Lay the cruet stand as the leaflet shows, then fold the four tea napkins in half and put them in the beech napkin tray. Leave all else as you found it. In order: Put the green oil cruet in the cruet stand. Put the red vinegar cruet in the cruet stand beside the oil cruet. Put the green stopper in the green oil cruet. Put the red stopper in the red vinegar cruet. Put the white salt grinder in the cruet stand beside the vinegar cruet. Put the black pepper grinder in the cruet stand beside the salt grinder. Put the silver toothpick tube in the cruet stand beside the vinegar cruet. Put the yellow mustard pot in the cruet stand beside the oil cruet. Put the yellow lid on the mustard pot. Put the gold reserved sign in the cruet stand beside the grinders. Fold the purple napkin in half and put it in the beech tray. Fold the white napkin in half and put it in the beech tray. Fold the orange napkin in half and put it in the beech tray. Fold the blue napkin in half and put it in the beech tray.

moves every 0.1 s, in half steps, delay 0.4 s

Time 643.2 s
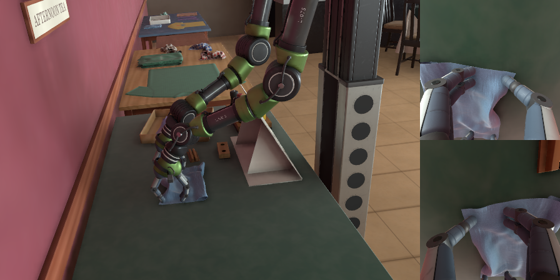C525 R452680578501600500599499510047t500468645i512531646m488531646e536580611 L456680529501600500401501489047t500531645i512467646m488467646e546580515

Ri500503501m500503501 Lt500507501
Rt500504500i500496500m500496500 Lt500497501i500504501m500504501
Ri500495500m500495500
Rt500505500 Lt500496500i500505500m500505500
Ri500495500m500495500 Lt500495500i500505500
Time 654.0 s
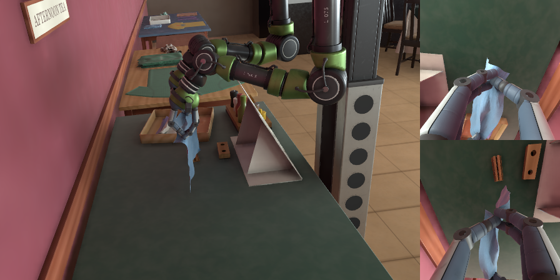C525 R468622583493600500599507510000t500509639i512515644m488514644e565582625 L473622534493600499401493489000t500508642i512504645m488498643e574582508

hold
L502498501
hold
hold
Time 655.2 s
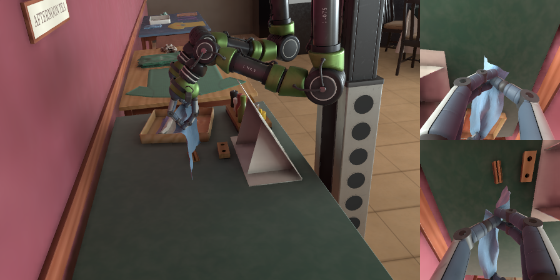C525 R469617585492600500599508510000t500509639i512515644m488514644e565582625 L473617536492600500401492489000t500508642i512504645m488498643e573583508

hold
hold
hold
hold
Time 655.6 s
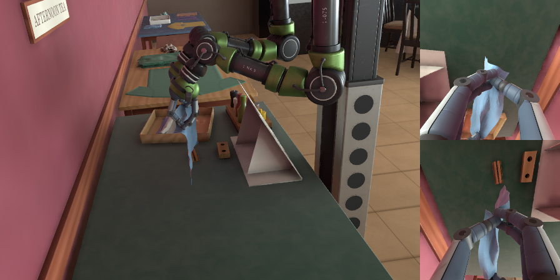C525 R468617585492600500599508510000t500509639i512515644m488514644e565582625 L473617536492600500401492489000t500508642i512504645m488498643e573583508

hold
hold
hold
hold
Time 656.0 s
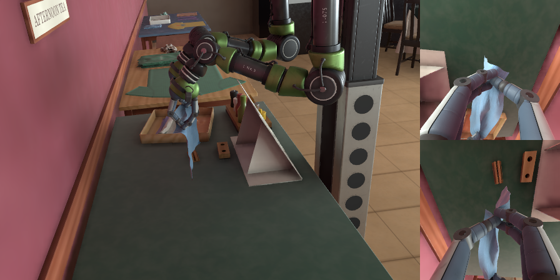C525 R468617585492600500599508510000t500509639i512515644m488514644e565582625 L473617536492600500401492489000t500508642i512504645m488498643e573583508

hold
R503492505499500504500 L501492504499500502500
R503486509500502508500 L499486510500502506500
R503478518500504513500 L496478520501504511500
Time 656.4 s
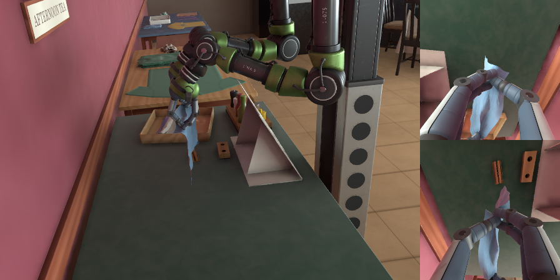C525 R468617585492600500599508510000t500509639i512515644m488514644e565582625 L473617536492600500401492489000t500508642i512504645m488498643e573583508

R503472526500506515500 L494474527500504515500
R503472532499506516500 L492474533500506515500
R502476536500506515500 L492476535500506515500
R501482538502504515500 L491482537502506515500
R499484537502504513500 L491486537502506513500
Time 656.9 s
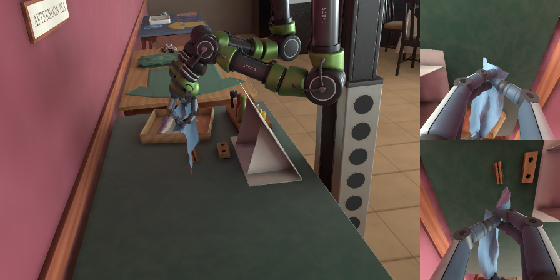C525 R468615586488599500599512509000t500509639i512515644m488514644e568582626 L472615538488599500401488490000t500508642i512504645m488498643e574583507

R499488539500504513500 L491490539500506513500
R499488539501506511500 L490492541501504511500
R500490542501506511500 L489492543501504511500
R498492543501504511500 L489492543501504511500
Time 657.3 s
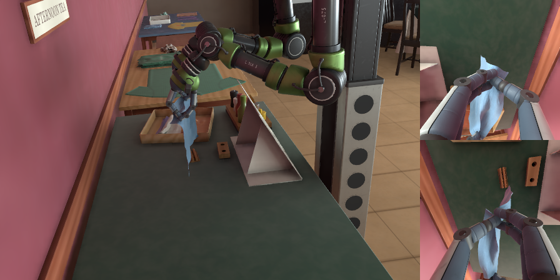C525 R468612591481598501598519506000t500509639i512515644m488514644e572581628 L471612543481598500402481493000t500508642i512504645m488498643e573583507

R497494545502504509500 L491494545502504509500
R497496545502504509500 L491496543502504509500
R497496539 L493498539
R499498531501502504500 L493498531501502504500
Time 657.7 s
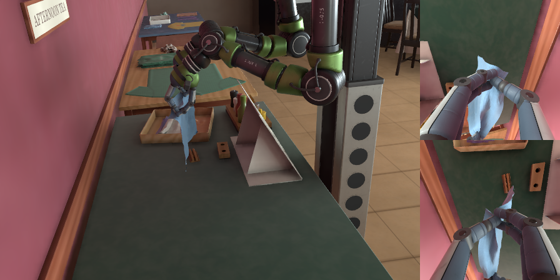C525 R467610598474597502596526503000t500509639i512515644m488514644e578580629 L468611550474597501403474496000t500508642i512504645m488498643e571583507

R501498519
L499498510
R501498504
hold
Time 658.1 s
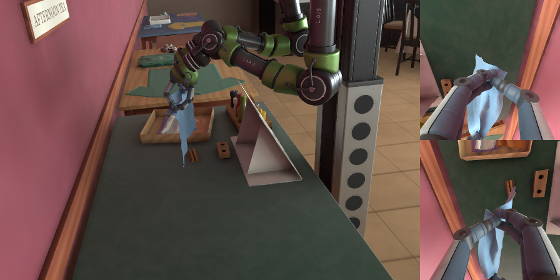C525 R467609605470595503595530502000t500509639i512515644m488514644e581579628 L467610556471596502404471497000t500508642i512504645m488498643e569583508

hold
hold
hold
hold
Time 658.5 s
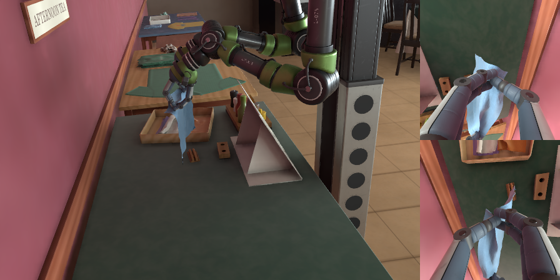C525 R466609607469595503595531502000t500509639i512515644m488514644e582579627 L466610559470595502405470498000t500508642i512504645m488498643e568583509

B500497500
B500491500
B500482500
B501472500
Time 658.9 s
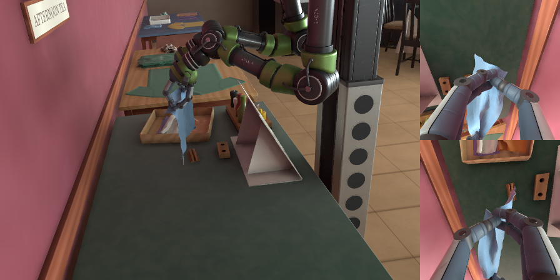C525 R466609607469595503595531502000t500509639i512515644m488514644e582579627 L466610559470595502405470498000t500508642i512504645m488498643e568583509

B501463500
B501456501
B500449501
B501443500
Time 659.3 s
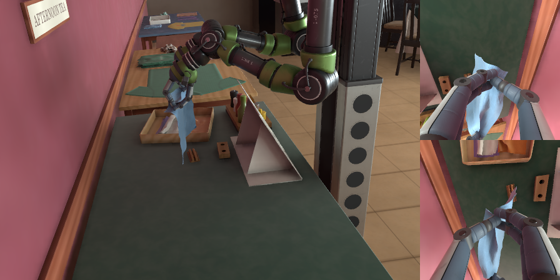C525 R466609610469595503595531502000t500509639i512515644m488514644e582579630 L466610561470595503405470497000t500508642i512504645m488498643e567583513

B501439500
B501436500
B501433501
B501432501
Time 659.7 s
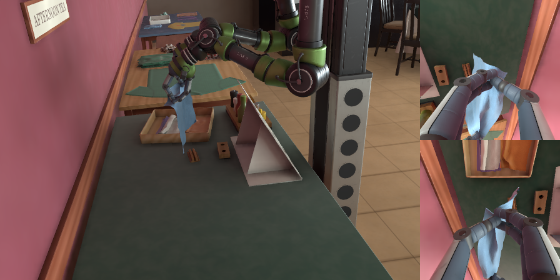C525 R464609628469595503595531502000t500509639i512515644m488514644e580579647 L463610579470595502405470497000t500508642i512504645m488498643e565583530

B501432501
B501434500
B501436500
B501441500
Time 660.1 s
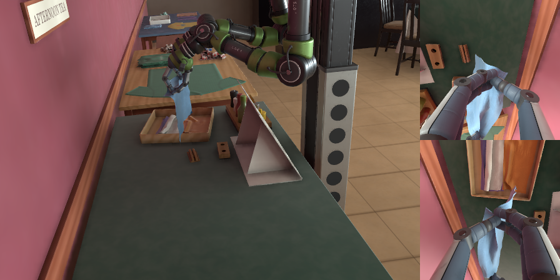C525 R461609653469595503595531502000t500509639i512515644m488514644e577579673 L461610605470595503405470497000t500508642i512504645m488498643e563583556

B501446501
B501453500
B501459500
B501468500
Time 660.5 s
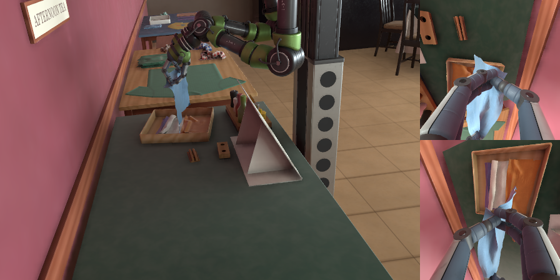C525 R458609681469595503595531502000t500509639i512515644m488514644e574579700 L458610632470595502405470497000t500508642i512504645m488498643e560583583

B501476501
B500485500
hold
hold
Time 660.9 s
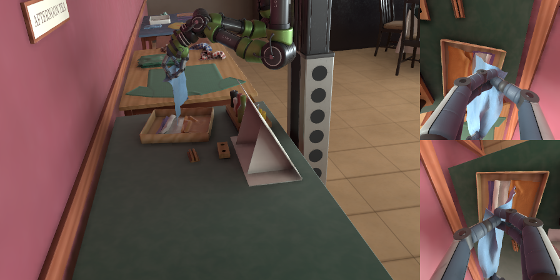C525 R456609701469595502595531502000t500509639i512515644m488514644e571579720 L455610652470595502405470497000t500508642i512504645m488498643e558583603

hold
hold
hold
hold
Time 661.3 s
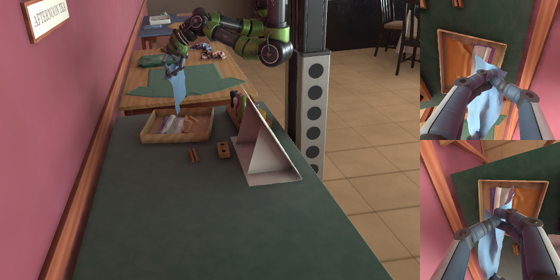C525 R455609708469595502595531502000t500509639i512515644m488514644e570579728 L454610659470595502405470497000t500508642i512504645m488498643e557583610

hold
hold
hold
hold
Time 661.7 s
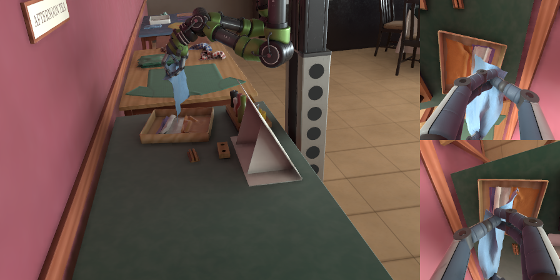C525 R455609707469595503595531502000t500509639i512515644m488514644e571579727 L455610658470595502405470497000t500508642i512504645m488498643e557583609

hold
hold
hold
hold
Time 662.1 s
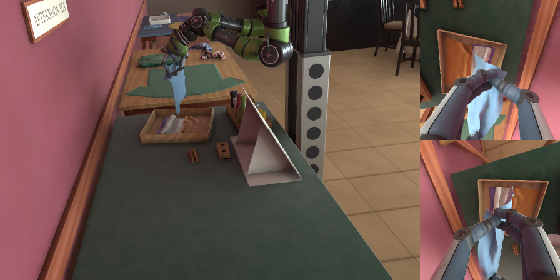C525 R455609707469595503595531502000t500509639i512515644m488514644e571579727 L455610659470595502405470497000t500508642i512504645m488498643e557583610

hold
hold
hold
hold
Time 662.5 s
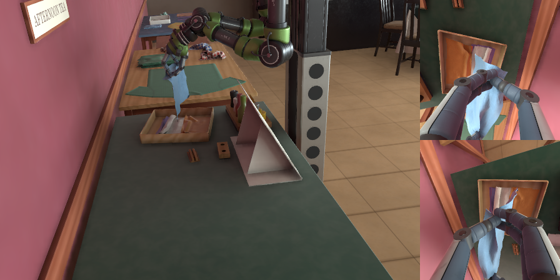C525 R455609707469595503595531502000t500509639i512515644m488514644e571579727 L455610658470595502405470497000t500508642i512504645m488498643e557583610

hold
hold
hold
hold
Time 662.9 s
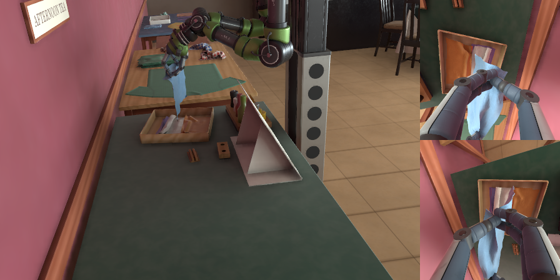C525 R455609707469595503595531502000t500509639i512515644m488514644e571579727 L455610659470595502405470497000t500508642i512504645m488498643e557583610

hold
hold
hold
R498504501 L499502502
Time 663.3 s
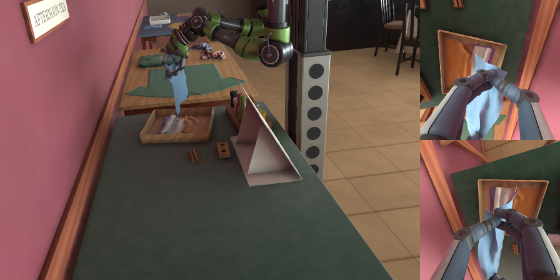C525 R455609707469595503595531502000t500509639i512515644m488514644e571579727 L455610659470595502405470497000t500508642i512504645m488498643e557583610

R493512504499498498500 L497508503498498499500
R488524507 L494514507499498498500
R483534509499496496500 L491520508499496496500
R483540509499496496500 L491522510499496496500
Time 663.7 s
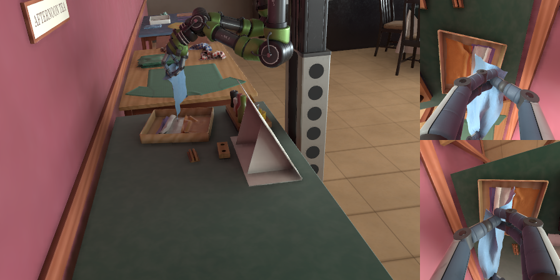C525 R455609707469595503595531502000t500509639i512515644m488514644e571579727 L455610658470595502405470497000t500508642i512504645m488498643e557583610

R483542509499496496500 L491526510499496496500
R486542506499496496500 L493528508499496496500
R489544507501496496500 L496528507501496496500
R493544504501496496500 L496528507501496496500
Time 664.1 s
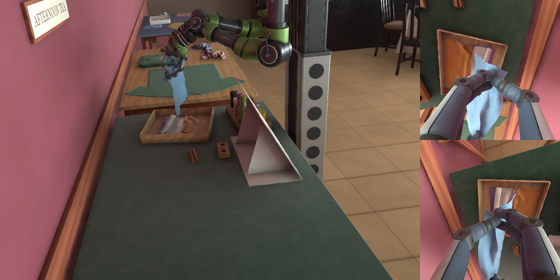C525 R453612708471596502596529503000t500509639i512515644m488514644e569579726 L454612659471596501404471496000t500508642i512504645m488498643e555583611

R493544502501498496500 L498530506501496496500
R496538501499498496500 L499526504499498496500
R496530499 L501522502
R500518500501500498500
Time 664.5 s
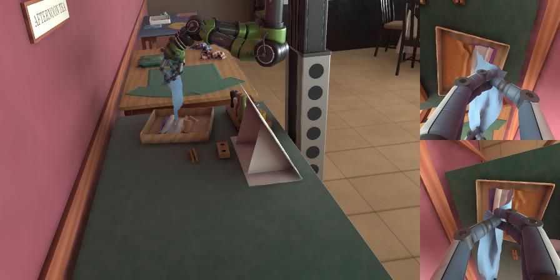C525 R450620709473596501596526505000t500509639i512515644m488514644e566580724 L452617661474596500404474494000t500508642i512504645m488498643e553583612

L502506499501500498500
L502500499
hold
R502498499
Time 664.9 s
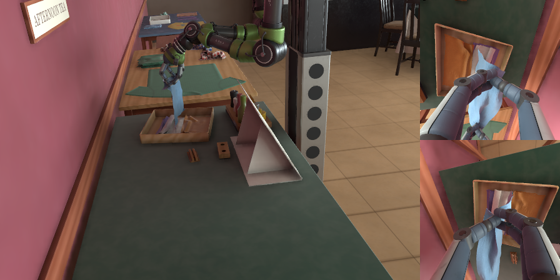C525 R449626710476597501597524506000t500509639i512515644m488514644e565581724 L451621662476597500403476493000t500508642i512504645m488498643e552583613

hold
hold
hold
hold
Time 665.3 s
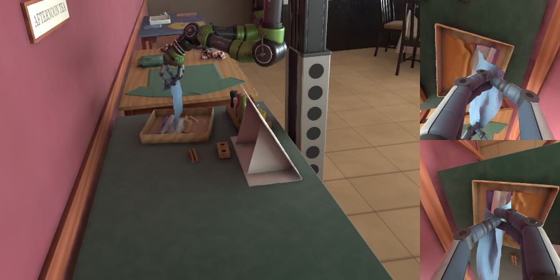C525 R449627710476597501597524506000t500509639i512515644m488514644e565581724 L452622662477597500403477493000t500508642i512504645m488498643e552583613

hold
hold
hold
hold
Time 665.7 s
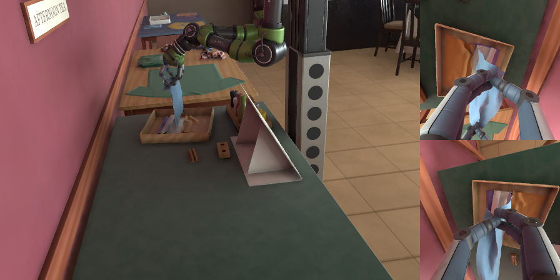C525 R449627710476597501597524506000t500509639i512515644m488514644e565581724 L451622662477597500403477493000t500508642i512504645m488498643e551583613

hold
hold
R501502496500502500500 L502502494
R502504494498504499500 L503506488
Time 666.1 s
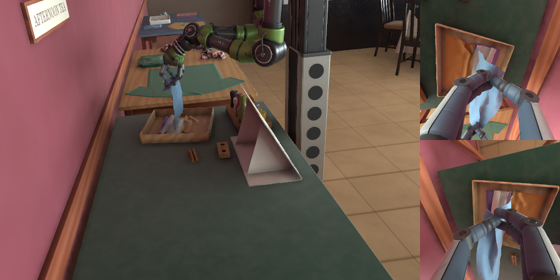C525 R449627710476597501597524506000t500509639i512515644m488514644e565581724 L451622662477597500403477493000t500508642i512504645m488498643e552583613

R507510492498508499500 L508512486
R511514491500510500500 L512516487
R519520491500510500500 L518520489
R523520492500510500500 L523520492t500505504i500496502m500495504
R526520495501508498500 L526520495t500503504m500497504
R528518496501508498500 L528520496t500501503i500493502m500497504
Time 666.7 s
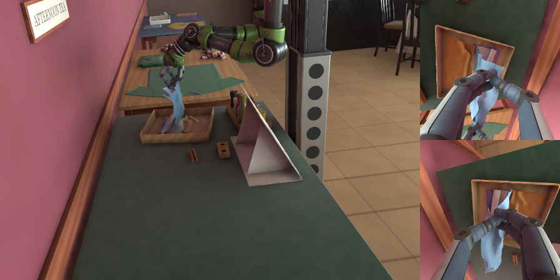C525 R449628709476597501597524504000t500509639i512515644m488514644e564581724 L452623660477597500403477493000t500508642i512504645m488500642e552583613

R528520496499506498500 L528520498501500498500t500497501
R528520498499506498500 L528520498t500495500
R523518499499504498500 L524516497499500496500t500497500i500499500m500501500
R517510499 Lt500493497i500505497m500506497
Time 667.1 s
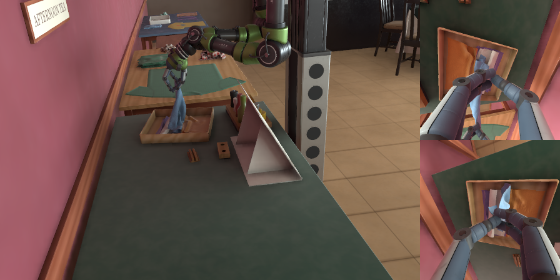C525 R453632708477597503597523498000t500509639i512515644m488514644e567580726 L456627659477597500403477493000t500511645i512500646m488496646e556583610

L509504498t500490494i500509495m500509495
Lt500486492i500511494m500512494
Lt500491495i500507496m500508496
Lt500498499i500502499m500502499
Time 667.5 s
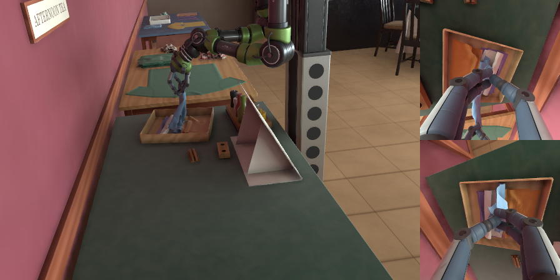C525 R457635707478598503597522495000t500509639i512515644m488514644e569579727 L459630659478598500403478493000t500507645i512497647m488497647e558583609

L500500500t500502500i500499500m500499500
R500496500 L498504501502500499500t500513502i500487502m500486502
R498494499 L495508503505502497500t500521502i500476502m500476502
R496490499 L492516506509504497500t500527502i500472501m500472501
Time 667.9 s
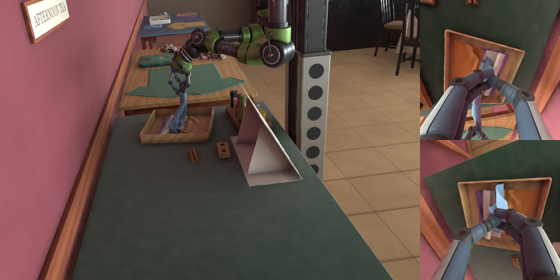C525 R457635707478598503598522495000t500509639i512515644m488514644e569579727 L460630659479598500403479493000t500504643i512499645m488499645e558583609

R496488501500502500500 L489522507512504495500t500521501i500477500m500477500
R496486501 L487528509514504494500i500486499
R494484500 L484530512514506494500t500505499
R494484500500502500500 L482532511517506492500
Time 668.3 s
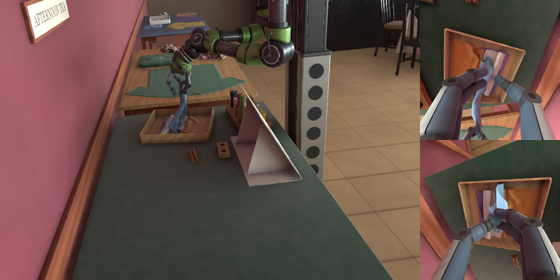C525 R457635707479598503598522495000t500509639i512515644m488514644e569579727 L459631659480598502402480493020t500520646i512483647m488483647e558583609

R492482500 L479534515517508492500
R494482500500504500500 L477538514519508491500
R492480500 L477540516519508491500
R492480500500504500500 L477540514519506491500
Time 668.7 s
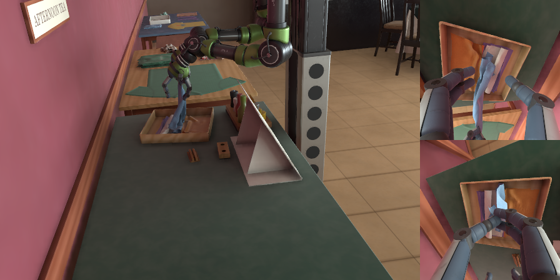C525 R456633707479598503598521494000t500509639i512515644m488514644e568580727 L457635661483598509402484494054t500536646i512465646m488465647e556583610

R491480502 L477538514519506491500
R493480502 L479538515519506491500
R494482500500502500500 L479538515519508491500
R494482500 L481536513519508493500
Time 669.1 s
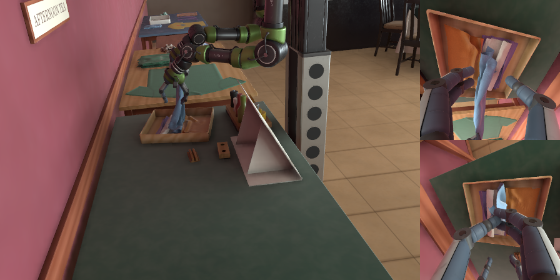C525 R454630708479598503597521493000t500509639i512515644m488514644e566580726 L452642664489597521401490497054t500536645i512465646m488465647e552583612

R494484500502504501500 L481534513517506492500
R494484500 L482532511516506494500
R496486501 L485528510514504494500
R496488499500502500500 L487524509512504495500
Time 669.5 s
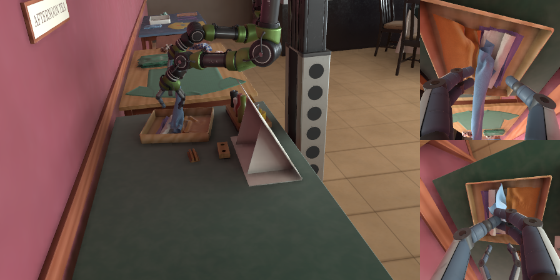C525 R453627708479598503597521492000t500509639i512515644m488514644e565580726 L449648666495595530400495500054t500536645i512465646m488465647e548583614

R498490499 L489518507509502497500
R498492499 L494512507507502496500
R500494500 L497508503
hold
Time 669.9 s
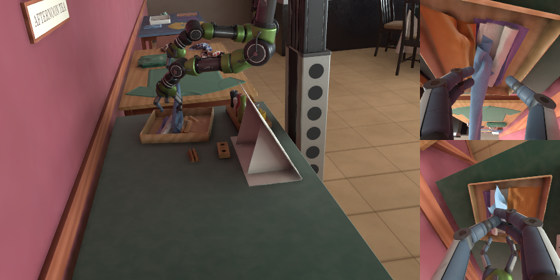C525 R451625708479598504597521490000t500509639i512515644m488514644e564581725 L446653668500592538400498503054t500536645i512465646m488465647e543582616

hold
hold
hold
hold
